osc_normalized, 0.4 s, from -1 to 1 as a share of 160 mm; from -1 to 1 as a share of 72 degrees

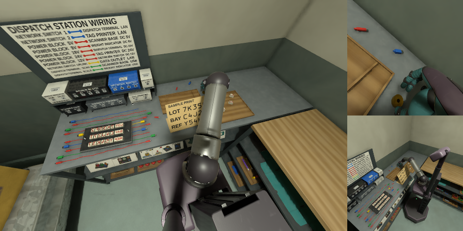R 663 -382 44, 0 0 -100, 100 2 0, 39, tips 15 20 124, 23 74 125, 6 74 125, -10 40 67, -21 39 60. Base. Camera 11 129 773, 53 -18 -83, -32 -95 0

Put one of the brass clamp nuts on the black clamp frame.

[-0.001, -0.019, -0.126, 0.000, 0.000, 0.000, 0.18, 0.000, 0.000, 0.000, 0.000, 0.000, 0.000, 0.000, 0.000, 0.000, 0.000, 0.000, 0.000, 0.000, 0.000, 0.000, 0.000, 0.000, 0.000]
